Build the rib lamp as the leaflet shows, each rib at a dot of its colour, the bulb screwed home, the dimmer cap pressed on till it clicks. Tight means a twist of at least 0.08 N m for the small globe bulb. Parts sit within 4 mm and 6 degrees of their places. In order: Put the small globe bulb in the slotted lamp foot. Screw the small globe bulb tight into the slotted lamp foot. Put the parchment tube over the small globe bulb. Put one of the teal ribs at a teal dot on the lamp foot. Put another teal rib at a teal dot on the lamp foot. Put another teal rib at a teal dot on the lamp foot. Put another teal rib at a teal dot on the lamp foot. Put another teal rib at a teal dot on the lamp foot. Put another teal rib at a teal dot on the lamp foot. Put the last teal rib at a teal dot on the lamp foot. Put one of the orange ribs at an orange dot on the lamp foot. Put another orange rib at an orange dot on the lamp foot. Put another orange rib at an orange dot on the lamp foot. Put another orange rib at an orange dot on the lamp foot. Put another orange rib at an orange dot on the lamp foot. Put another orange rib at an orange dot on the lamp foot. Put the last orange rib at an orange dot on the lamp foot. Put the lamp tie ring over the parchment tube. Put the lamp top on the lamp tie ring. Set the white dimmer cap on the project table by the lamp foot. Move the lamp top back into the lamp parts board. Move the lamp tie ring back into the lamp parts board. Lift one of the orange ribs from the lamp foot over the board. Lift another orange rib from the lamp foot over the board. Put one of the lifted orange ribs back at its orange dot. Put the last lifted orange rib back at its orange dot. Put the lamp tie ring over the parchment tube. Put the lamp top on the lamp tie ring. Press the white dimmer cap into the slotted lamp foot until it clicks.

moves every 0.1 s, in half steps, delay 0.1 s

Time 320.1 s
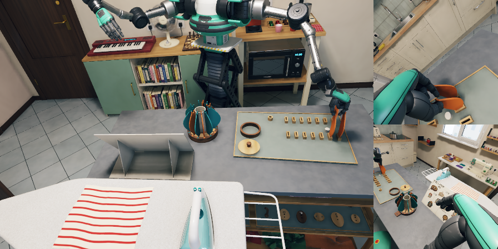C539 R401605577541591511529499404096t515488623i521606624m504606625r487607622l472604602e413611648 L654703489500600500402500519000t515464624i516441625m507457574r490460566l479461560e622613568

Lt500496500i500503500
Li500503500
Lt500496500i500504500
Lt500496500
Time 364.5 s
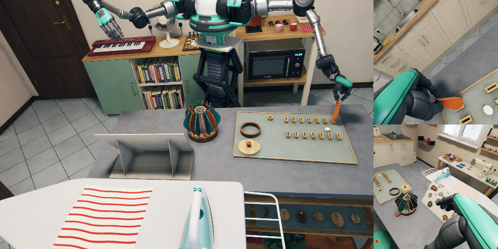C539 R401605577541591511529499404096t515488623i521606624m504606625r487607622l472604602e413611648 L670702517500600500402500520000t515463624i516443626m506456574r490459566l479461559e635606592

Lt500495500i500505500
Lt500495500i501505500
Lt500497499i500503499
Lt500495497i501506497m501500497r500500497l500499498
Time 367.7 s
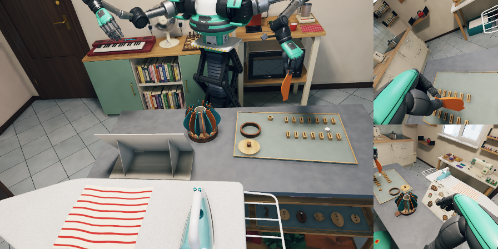C539 R401605577541591511529499404096t515488623i521606624m504606625r487607622l472604602e413611648 L596656518501600498459502591000t515460625i516445626m506456566r490459559l478459554e638596609

L383498516500544500500
L384498514500544500500
L384498514499544501500
L383498516500544503500
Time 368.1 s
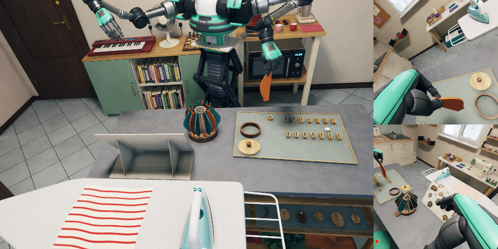C539 R401605577541591511529499404096t515488623i521606624m504606625r487607622l472604602e413611647 L572656521501600497489503599000t515460625i516445626m506456566r490459559l478459554e636598599

L384498517500542503500
L384498517500542500500
L386498518499544501500
L385498520499544501500
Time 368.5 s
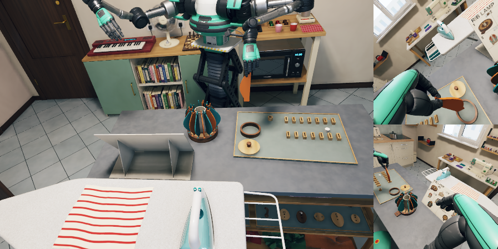C539 R401605577541591511529499404096t515488623i521606624m504606625r487607622l472604602e413611648 L548656524500600497520503598000t515460625i516445626m506456566r490459559l478459554e631601584

L386498521499542501500
L386498521499542501500
L386498524499544501500
L387498525499544501500
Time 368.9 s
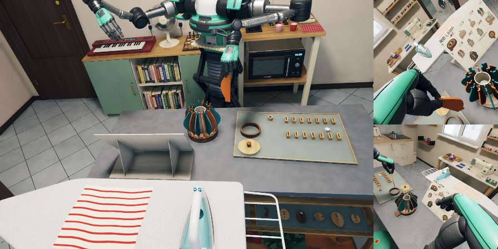C539 R401605577541591511529499404096t515488623i521606624m504606625r487607622l472604602e413611647 L527656527499600497545503589000t515460625i516445626m506456566r490459559l478459554e624605571

L388498528499542501500e426526430
L388498528499542501500
L386496530499542501500
L393500531501542501500
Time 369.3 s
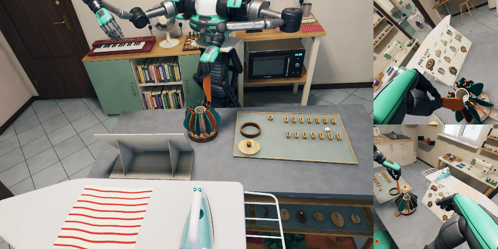C539 R401605577541591511529499404096t515488623i521606624m504606625r487607622l472604602e413611648 L500655534498600497573503569000t515460625i516445626m506456566r490459559l478459554e605613553

L409498526500536503500
L430498522500526503500
L461498512499514501500
hold
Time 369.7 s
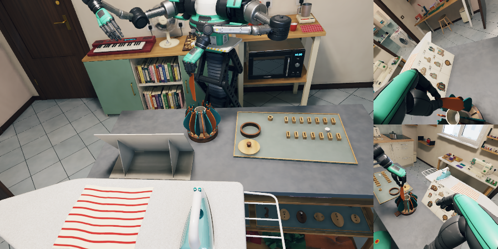C539 R401605577541591511529499404096t515488623i521606624m504606625r487607622l472604602e413611648 L485655538497600498585504553000t515460625i516445626m506456566r490459559l478459554e592616547

hold
hold
hold
hold
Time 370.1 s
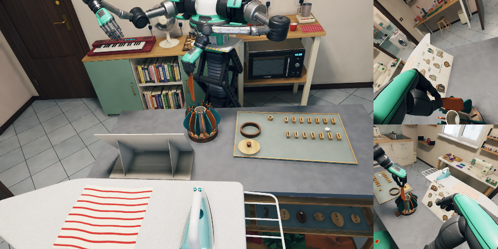C539 R401605577541591511529499404096t515488623i521606624m504606625r487607622l472604602e413611648 L485655538497600497585504553000t515460625i516445626m506456566r490459559l478459554e592616547

L500518500501498501500
L501540499503494500500
L504572498504494498500
L501592499501494499500
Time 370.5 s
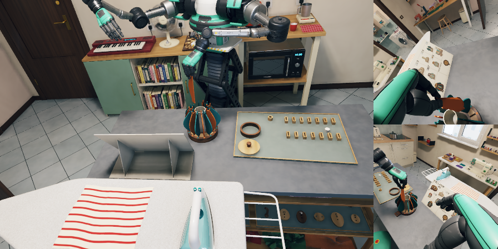C539 R401605577541591511529499404096t515488623i521606624m504606625r487607622l472604602e413611648 L485663538497600499583503555000t515460625i516445626m506456566r490459559l478459554e593618548

L500606500e494528503
L500606500500498500500
L501602501t502492498
L501592501
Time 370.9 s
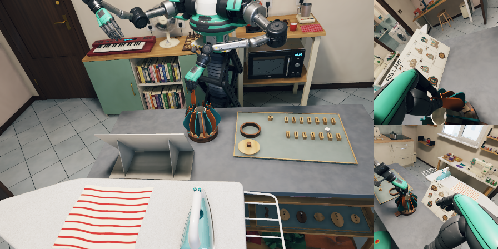C539 R401605577541591511529499404096t515488623i521606624m504606625r487607622l472604602e413611648 L485685537498600500582502557000t515460625i516445626m506456566r490459559l478459554e591625549

L501566501
L500542503
L500518500
hold
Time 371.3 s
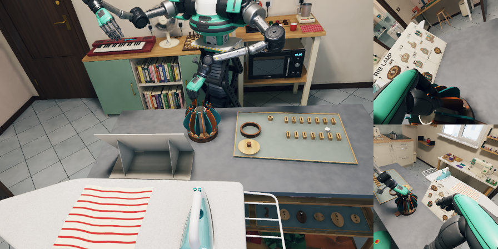C539 R401605577541591511529499404096t515488623i521606624m504606625r487607622l472604602e413611648 L486695537498600499582502557000t515460625i516445626m506456566r490459559l478459554e590629549

hold
hold
L500500497500502500500
L500502497
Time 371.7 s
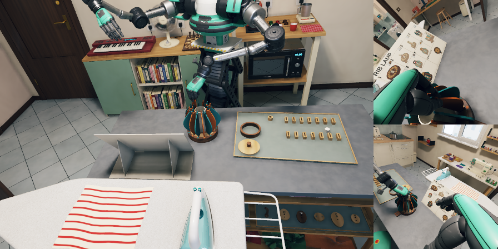C539 R401605577541591511529499404096t515488623i521606624m504606625r487607622l472604602e413611648 L485695537498600499582502557000t515460625i516445626m506456566r490459559l478459554e590629549

L500504497
L500508500
L500512500
L499514501
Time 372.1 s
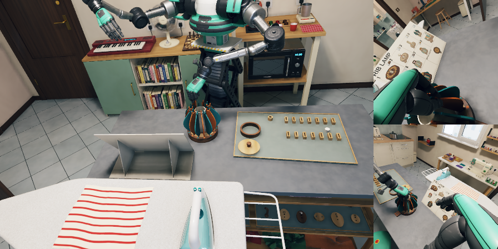C539 R401605577541591511529499404096t515488623i521606624m504606625r487607622l472604602e413611648 L485697537498600499583502556000t515460625i516445626m506456566r490459559l478459554e590629549

hold
L501504501
hold
hold
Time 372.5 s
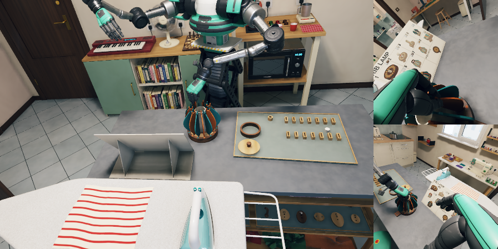C539 R401605577541591511529499404096t515488623i521606624m504606625r487607622l472604602e413611648 L486698537498600499583502556000t515460625i516445626m506456566r490459559l478459554e590630550

L501502501
L501506501t501494498i501506498
L501506501500498500500t500498499i500502499
L500502500t500501500i500499500
Lt500501500i500499500
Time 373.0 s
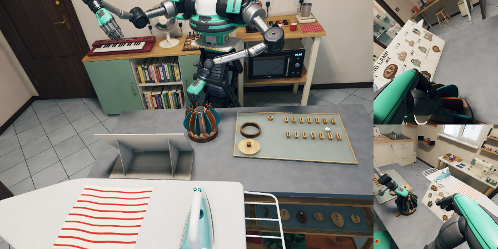C539 R401605577541591511529499404096t515488623i521606624m504606625r487607622l472604602e413611648 L486699537498600499582502557000t515461625i516445626m506456566r490459559l478459554e590630550

Lt500502500i500498500
Lt500502500i499498500
Lt500506500i499495500m500500501r500500501l500500501
Lt500504500i499497500m500500502r500501503l500500502
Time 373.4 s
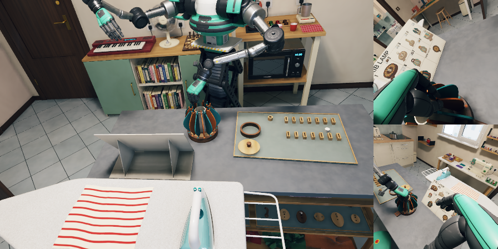C539 R401605577541591511529499404096t515488623i521606624m504606625r487607622l472604602e413611648 L486699537498600499582502557000t515462625i516443626m506456566r490459559l478459554e590630550

Lt500503499r500501505l500500503
Lt500500499i500500499m500500502r500501505l500500502
Lm500500502r500500502l500500502
Lm500500502r500500502
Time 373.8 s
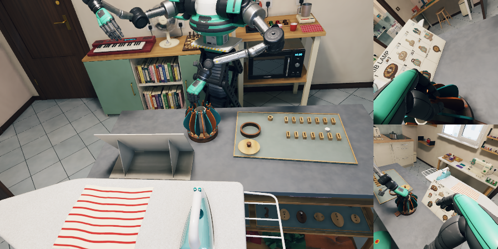C539 R401605577541591511529499404096t515488623i521606624m504606625r487607622l472604602e413611648 L486699537498600499582502557003t515466624i516441625m506456569r490460564l478459556e590630550

Lm500500502
Lm500500502l501500501
Lm500500502
Lm500500502
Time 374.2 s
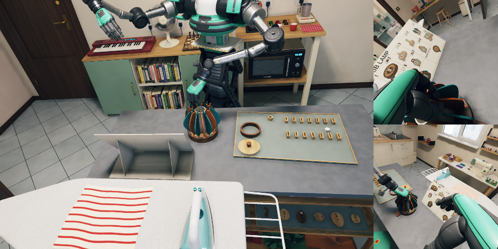C539 R401605577541591511529499404096t515488623i521606624m504606625r487607622l472604602e413611648 L486699537498600499582502557002t515466624i516441625m507456571r490460566l478459558e590630550

Lm500500502l500501501
L500496500
L499482504m500500502
L495464509
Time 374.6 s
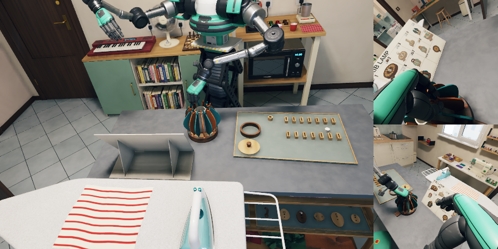C539 R401605577541591511529499404096t515488623i521606624m504606625r487607622l472604602e413611648 L486699537498600499582502557002t515466624i516441625m507456573r490460566l478460559e590630550

L495442509l501500501
L499426504e506472494
L501428501e508468494
L500440500
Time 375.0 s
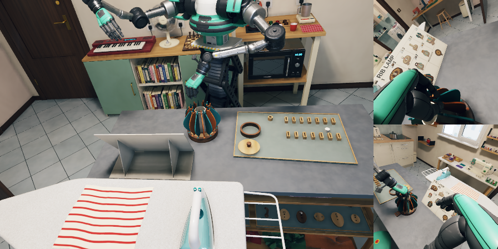C539 R401605577541591511529499404096t515488623i521606624m504606625r487607622l472604602e413611648 L485689538498600499582503557002t515466624i516441625m507456574r490460566l479460559e591627549

L500464500
hold
hold
hold
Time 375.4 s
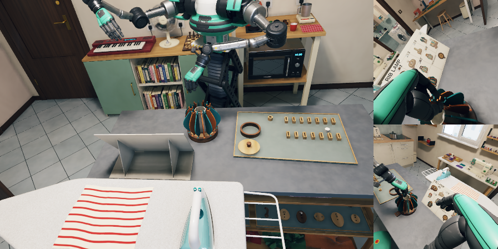C539 R401605577541591511529499404096t515488623i521606624m504606625r487607622l472604602e413611648 L485680538498600499582502557002t515466624i516441625m507456575r490460566l479460560e591623548

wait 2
Lt500504501i500494502m499501503
Lt500517503i500481504m499500518
Lt500533502i503468502m498481540
Lt500540498i505468499m498449546
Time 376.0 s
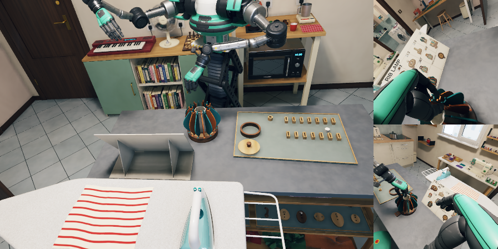C539 R401605577541591511529499404096t515488623i521606624m504606625r487607622l472604602e413611648 L485680538498600499582502557010t515471626i515433628m506457580r490460566l479460560e591623548

Lt500531496i506473495m501440531
Li506482496m502460510
Lm502480500
hold
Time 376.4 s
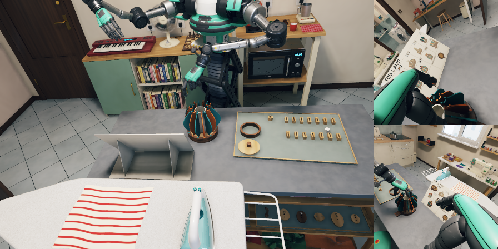C539 R401605577541591511529499404096t515488623i521606624m504606625r487607622l472604602e413611648 L485680538498600499582502557096t515511623i522397625m506399626r490460566l479460560e591623548

hold
hold
L502498504500504500500t500494502i500502501m500502500
L503498508500506500500t500491502i500508501m500507500
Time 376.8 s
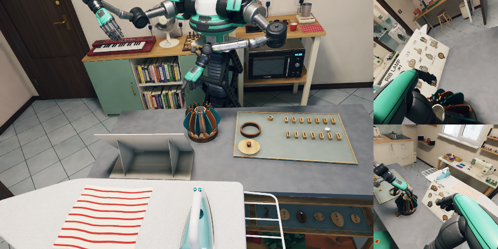C539 R401605577541591511529499404096t515488623i521606624m504606625r487607622l472604602e413611648 L485680539498600499583502556096t515511623i524395624m506394626r490460566l479460560e592623548

L503500511500508500500t500491501i500511501m500511500
L505502513500508500500t500492500i500512500m500511500
L506500511500510500500t500491500i500511500m500511500
L507500510500510500500t500489500i500511500m500512500
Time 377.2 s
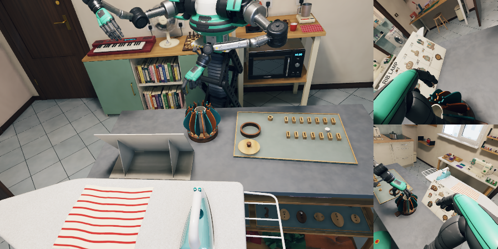C539 R401605577541591511529499404096t515488623i521606624m504606625r487607622l472604602e413611648 L486681541498600499585502552079t515501625i524408625m506406626r490460566l479460560e592623549

L510502510500510500500t500488500i500512500m500512500
L510504510500510500500t500490500i500511500m500512500
L514504508500510500500t500490500i500511500m500512500
L520506508500512500500t500490500i500506500m500512500
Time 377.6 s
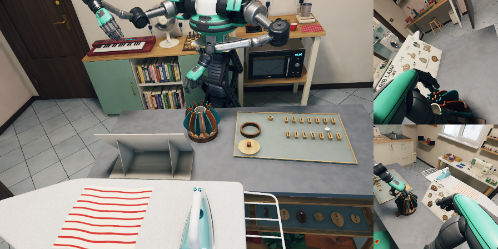C539 R401605577541591511529499404096t515488623i521606624m504606625r487607622l472604602e413611648 L488681543498600499589502545048t515486625i524423626m506423626r490460566l479460560e596622550

L534514502500514500500t500491500i500506500m500506500
L549524494500516500500t500491500i500506500m500505500
L573536484501520499500t500496500
L591544476501522499500t500499500i500501500m500501500
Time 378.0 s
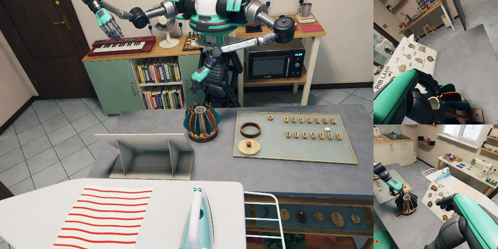C539 R401605577541591511529499404096t515488623i521606624m504606625r487607622l472604602e413611648 L496685542498600499593502536032t515477625i524430626m506430626r490460566l479460560e601621552

L601548472500524500500t500496499i500503499m500504499r500500499l500500499
L603550471500524500500t500498500i500501500m500501500r500500501l500501500
L601550469500522500500r500500501
L600550468501522499500
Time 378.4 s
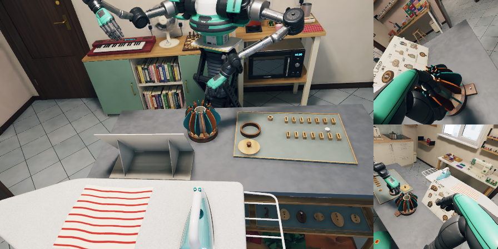C539 R401605577541591511529499404096t515488623i521606624m504606625r487607622l472604602e413611648 L519696536498600500598502518026t515474625i524432625m506433625r490460566l479461559e616614563

L600552468501520499500
L600552465500520500500r500500499
L599550462499518499500
L598548461499518499500
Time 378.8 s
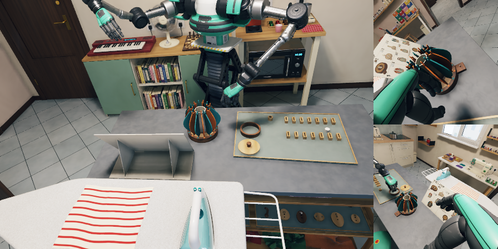C539 R401605577541591511529499404096t515488623i521606624m504606625r487607622l472604602e413611648 L540707529499600500600501504027t515474625i524432626m506432626r490460566l479461560e621611567

L598550461500516500500
L597550459500516500500
L595550458499514499500
L592548458499514499500
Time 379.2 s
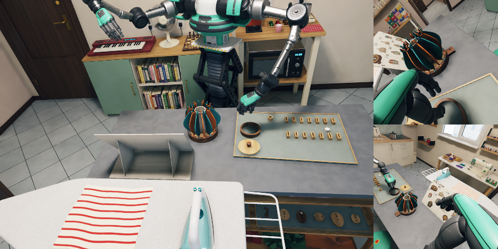C539 R401605577541591511529499404096t515488623i521606624m504606625r487607622l472604602e413611648 L557715522499600500600501494027t515474625i524432626m506432626r490460566l479461560e620612567

L583544463500512500500
L566534469500508500500
L536518482
L513506495500502497500
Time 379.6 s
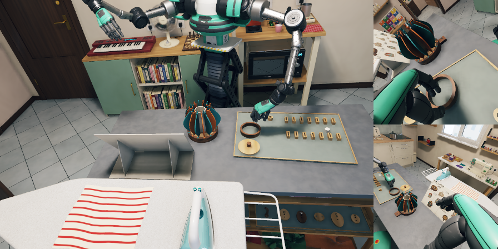C539 R401605577541591511529499404096t515488623i521606624m504606625r487607622l472604602e413611648 L573724515499600500599501488027t515474625i524432626m506432626r490460566l479461560e617618564

hold
hold
L494516497
L490532490
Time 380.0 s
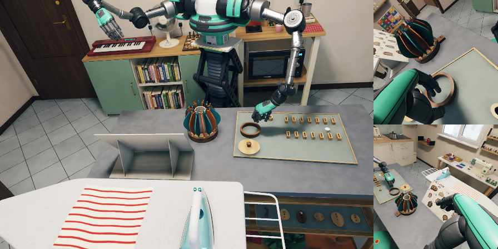C539 R401605578541591511529499404096t515488623i521606624m504606625r487607622l472604602e413611648 L573725515500600500599500487027t515474625i524432626m506432626r490460566l479461560e616618563

L488544492e471526481
L491544495499500499500e474528484
L494544497e479530491
L499542501e481534493
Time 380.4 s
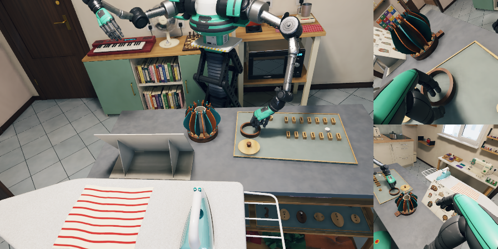C539 R401605577541591511529499404096t515488623i521606624m504606625r487607622l472604602e413611648 L571734513500600500599500487027t515474625i524432626m506432626r490460566l479461560e611625560

L500526500e489524497
hold
hold
Lt500496500i500503500m500503500
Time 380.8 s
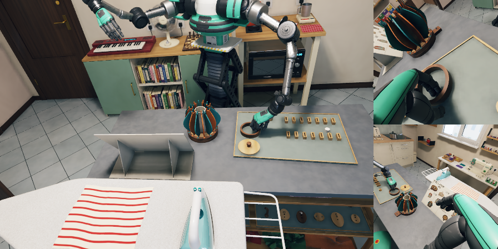C539 R401605577541591511529499404096t515488623i521606624m504606625r487607622l472604602e413611648 L571738513500600500599500487027t515474625i524432626m506432626r490460566l479461560e610628560

Lt500494500i500506500m500506500
Lt500494500
Lt500494500i500506500m500506500
Lt500495500i500506500m500506500
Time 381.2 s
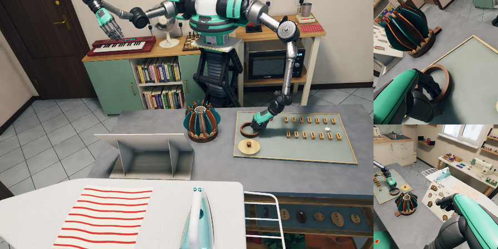C539 R401605577541591511529499404096t515488623i521606624m504606625r487607622l472604602e413611648 L571738513500600500599500487016t515469625i524438626m506438626r490460566l479461560e610628560

Lt500495500i500506500m500506500
Lt500494500i500506500m500506500
Lt500498500i500505500m500506500
Lt500493497i499504498m500503498
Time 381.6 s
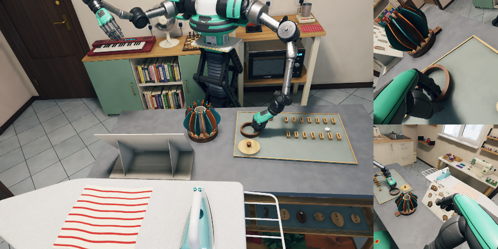C539 R401605577541591511529499404096t515488623i521606624m504606625r487607622l472604602e413611648 L571737513500600500599500487006t515465625i524443626m506444626r490460566l479461560e610628560

Lt501486495i498506497m500505496r500500497l501499498
Lt502479492i498507496m499507495
Lt502481493r500500497l501500497
Li498509497m499508496r500500497l501500497
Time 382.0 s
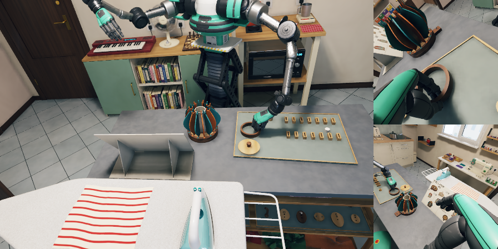C539 R401605577541591511529499404096t515488623i521606624m504606625r487607622l472604602e413611648 L571738513500600500599500487004t515463624i524444625m506444625r490460563l479461558e610628560

hold
Lr500500497l500500498
L500494500r500500497l500500498
L500476500
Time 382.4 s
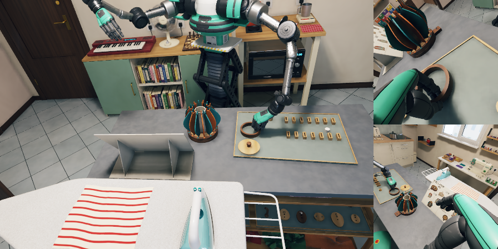C539 R401605577541591511529499404096t515488623i521606624m504606625r487607622l472604602e413611648 L571737513500600500599500487004t515463624i523444626m506444625r490460560l479461554e610627560

L502452504r500499497l500499498
L505428521500494503500
L509414539500488503500
L506406552502484504500r500499499l500499499
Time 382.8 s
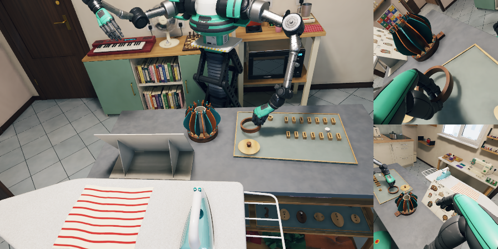C539 R401605577541591511529499404096t515488623i521606624m504606625r487607622l472604602e413611648 L572724517500600499600500491004t515463624i523444626m506444625r490459557l479460552e618616565

L496406557502482504500
L470412552502480504500
L443420542503480506500t502483494r499499499l500499499
L422430533502480507500
